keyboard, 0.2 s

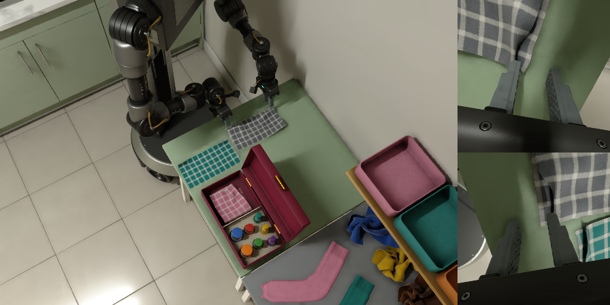R 45 1717 905, 27 95 -17, 51 -29 -81, 29. L 236 1716 1004, 15 96 -25, -50 29 82, 29. Base. Camera 1753, 3 91 40, 100 -3 0

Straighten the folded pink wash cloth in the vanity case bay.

R> a1 r13 w3 l1 z7 L> a2 r13 w3 z7
